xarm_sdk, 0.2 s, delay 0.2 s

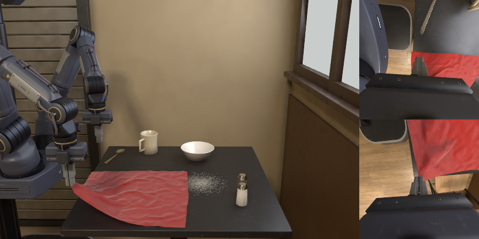R 329 -394 873, 0 0 -100, 100 0 0, 2. L 328 -21 873, 0 0 -100, 100 0 0, 0. Camera 687 -1366 1365, -2 96 -29, 100 2 -1
right.set_servo_cartesian([329.2, -393.5, 873.2, 179.7, 0.1, 89.9])
right.set_gripper_position(12)
left.set_servo_cartesian([328.4, -21.0, 873.3, -179.9, 0.2, 90.1])
left.set_gripper_position(0)

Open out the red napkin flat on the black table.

right.set_servo_cartesian([318.9, -392.5, 965.7, 179.9, 0.0, 89.9])
right.set_gripper_position(0)
left.set_servo_cartesian([318.7, -21.9, 966.1, -179.8, 0.1, 90.1])
